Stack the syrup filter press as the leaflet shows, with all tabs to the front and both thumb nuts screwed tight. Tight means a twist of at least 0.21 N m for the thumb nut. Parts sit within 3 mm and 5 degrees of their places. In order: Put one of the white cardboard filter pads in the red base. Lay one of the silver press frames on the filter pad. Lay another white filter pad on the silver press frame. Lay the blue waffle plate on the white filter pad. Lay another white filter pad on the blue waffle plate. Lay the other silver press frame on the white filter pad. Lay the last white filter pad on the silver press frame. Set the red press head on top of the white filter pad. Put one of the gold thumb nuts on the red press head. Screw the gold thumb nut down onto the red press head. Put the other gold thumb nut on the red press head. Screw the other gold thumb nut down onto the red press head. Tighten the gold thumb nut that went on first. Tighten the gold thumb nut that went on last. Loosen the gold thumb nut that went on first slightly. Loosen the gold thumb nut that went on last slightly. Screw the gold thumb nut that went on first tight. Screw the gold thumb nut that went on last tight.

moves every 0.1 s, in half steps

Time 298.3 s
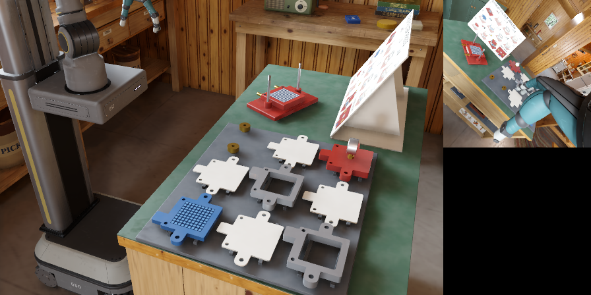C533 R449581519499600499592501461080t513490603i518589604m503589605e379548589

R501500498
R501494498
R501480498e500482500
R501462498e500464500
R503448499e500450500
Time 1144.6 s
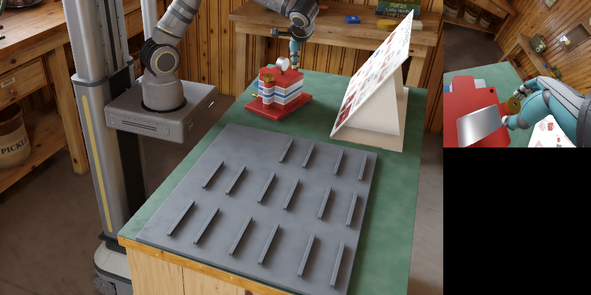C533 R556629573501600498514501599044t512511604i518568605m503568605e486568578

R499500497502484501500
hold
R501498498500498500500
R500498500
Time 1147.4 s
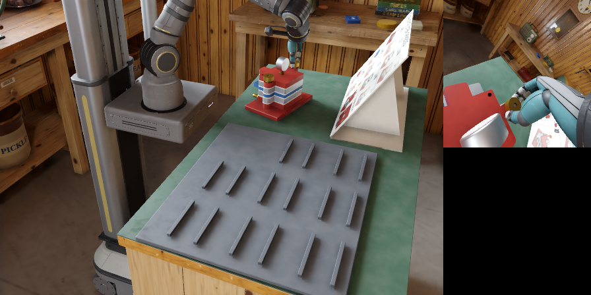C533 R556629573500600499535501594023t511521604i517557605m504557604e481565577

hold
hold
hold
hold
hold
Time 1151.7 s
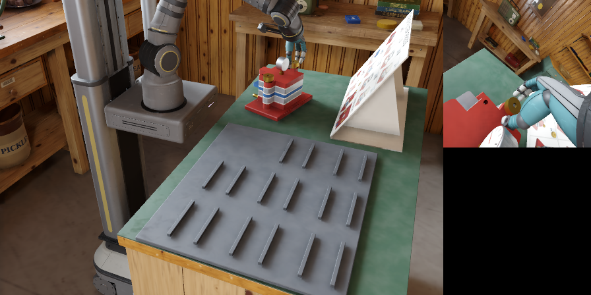C533 R556629573501600499560501580044t512511604i518568605m503567605e473561576

hold
hold
hold
hold
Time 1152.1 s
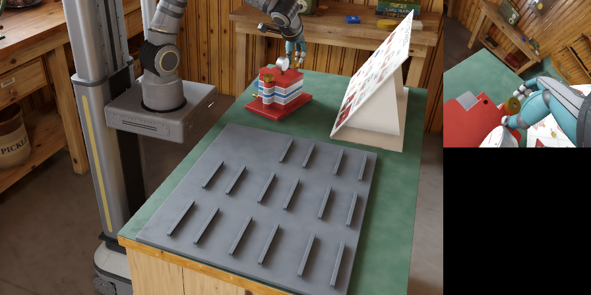C533 R556629573501600499560501580044t512511604i518568605m503567605e473561576

hold
hold
hold
hold
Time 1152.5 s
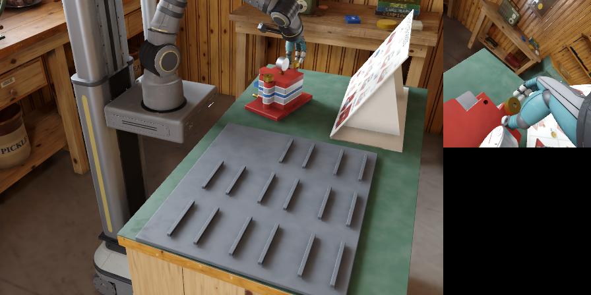C533 R556629573501600499560501580044t512511604i518568605m503567605e473561576

hold
hold
hold
hold
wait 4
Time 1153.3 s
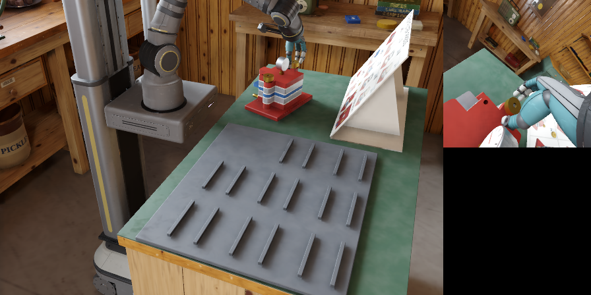C533 R556629573501600499560501580044t512511604i518568605m503567605e473561576

hold
hold
hold
hold
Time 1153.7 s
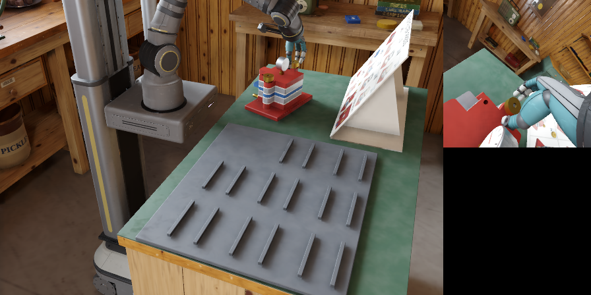C533 R556629573501600499560501580044t512511604i518568605m503567605e473561576

hold
hold
hold
hold
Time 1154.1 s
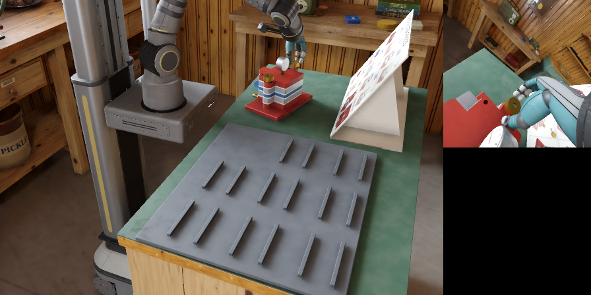C533 R556629573501600499560501580044t512511604i518568605m503567605e473561576

hold
hold
hold
hold
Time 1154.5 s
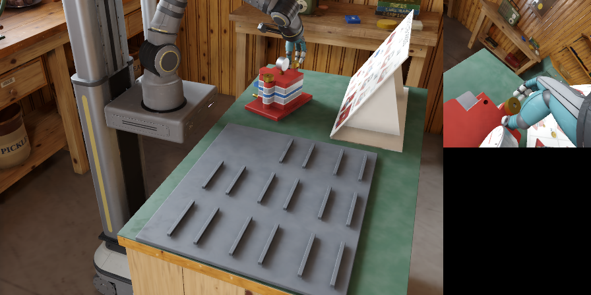C533 R556629573501600499560501580044t512511604i518568605m503567605e473561576

hold
hold
hold
hold
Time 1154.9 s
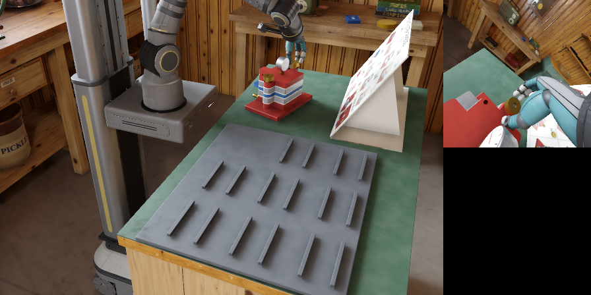C533 R556629573501600499560501580044t512511604i518568605m503567605e473561576

hold
hold
hold
hold
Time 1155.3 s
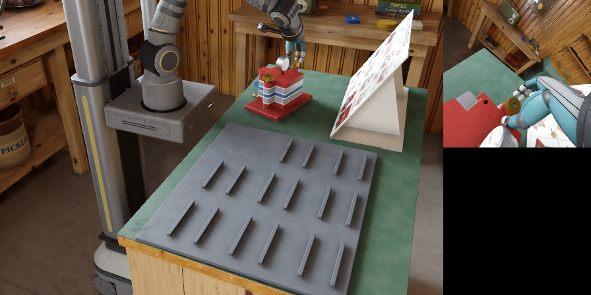C533 R556629573501600499560501580044t512511604i518568605m503567605e473561576

hold
hold
hold
hold
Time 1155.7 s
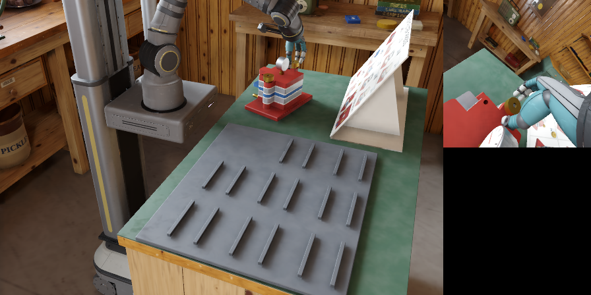C533 R556629573501600499560501580044t512511604i518568605m503567605e473561576

hold
hold
hold
hold
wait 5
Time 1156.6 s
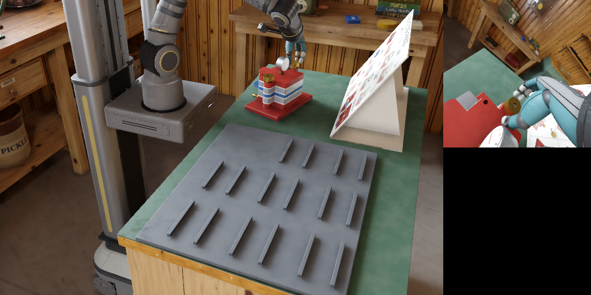C533 R556629573501600499560501580044t512511604i518568605m503567605e473561576

hold
hold
hold
hold
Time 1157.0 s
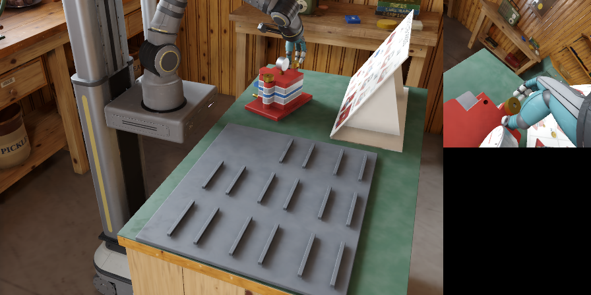C533 R556629573501600499560501580044t512511604i518568605m503567605e473561576

hold
hold
hold
hold
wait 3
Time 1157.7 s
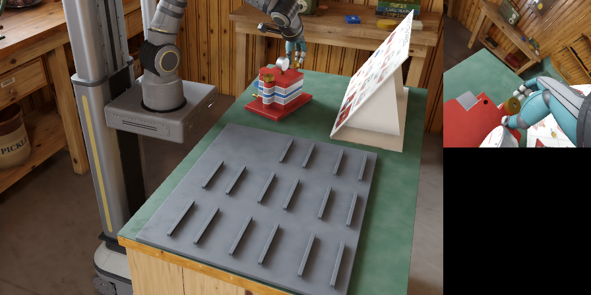C533 R556629573501600499560501580044t512511604i518568605m503567605e473561576

hold
hold
hold
hold
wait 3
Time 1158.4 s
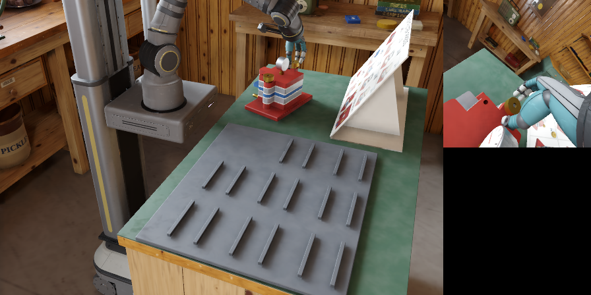C533 R556629573501600499560501580044t512511604i518568605m503567605e473561576

hold
hold
hold
hold
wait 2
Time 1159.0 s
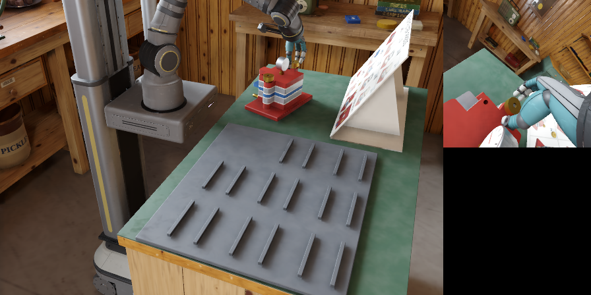C533 R556629573501600499560501580044t512511604i518568605m503567605e473561576

hold
hold
hold
hold
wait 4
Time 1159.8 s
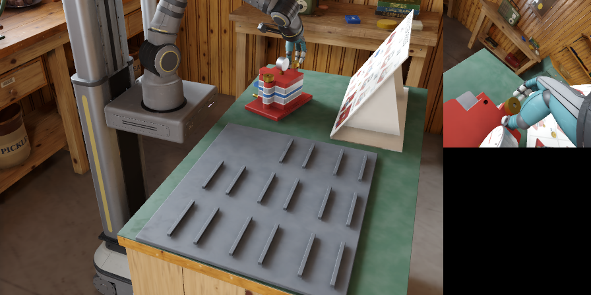C533 R556629573501600499560501580044t512511604i518568605m503567605e473561576

hold
hold
hold
hold
